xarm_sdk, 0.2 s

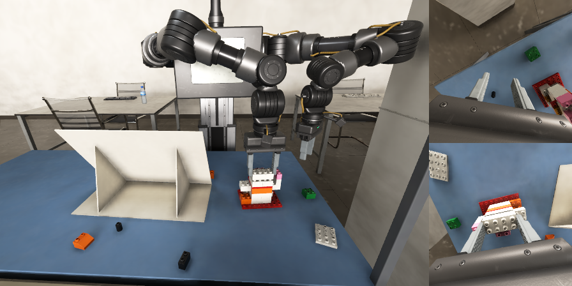R 463 122 118, 0 0 -100, 3 -100 0, 62. L 341 314 112, 0 0 -100, 71 -70 0, 46. Base. Camera 996 -26 436, -92 1 -38, 2 100 -2
right.set_servo_cartesian([463.1, 122.3, 117.6, -179.9, -0.1, 1.6])
right.set_gripper_position(481)
left.set_servo_cartesian([341.0, 313.7, 112.2, 179.8, -0.1, 45.2])
left.set_gripper_position(358)
base.move(0.0, 0.0, 0.0)

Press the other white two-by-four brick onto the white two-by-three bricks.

right.set_servo_cartesian([463.2, 122.8, 116.8, -179.9, -0.1, 1.6])
right.set_gripper_position(408)
left.set_servo_cartesian([340.9, 313.9, 112.2, 179.8, -0.1, 45.2])
